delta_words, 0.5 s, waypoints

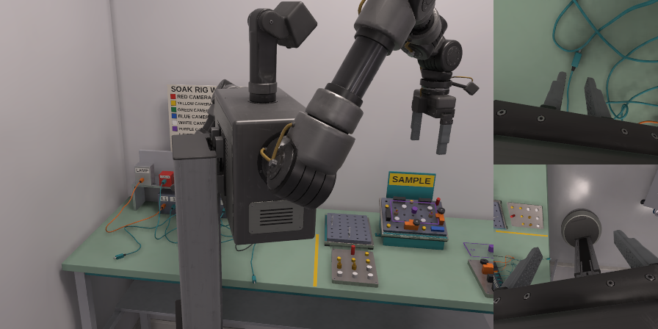R 441 324 1083, 0 100 0, 17 0 -99, 110. L -210 803 1609, -11 99 6, 48 0 88, 30. Base. Camera 883, 0 33 94, 100 0 0

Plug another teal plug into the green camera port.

R right 0 L left 1 down 9 near 1 cw 2 tipleft 1 B500500500
